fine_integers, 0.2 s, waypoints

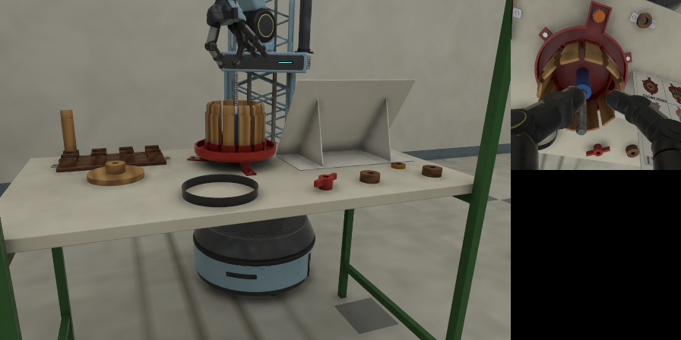R 549 9 1055, -6 5 -100, -69 72 8, 22, tips 0 -24 176, 30 124 158, 0 21 178, -30 124 158. Base. Camera 1792 331 1063, -95 -17 -28, -19 98 2
54924,892,105522,11651,-28775,-1045,2168,0,-2386,17605,3034,12361,15788,0,2112,17766,-3034,12397,15751,0,0,0

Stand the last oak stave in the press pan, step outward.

56073,-5938,106010,8078,-30059,-1107,2123,0,-2267,17606,3034,12457,15699,0,2120,17761,-3034,12413,15738,-9,0,4
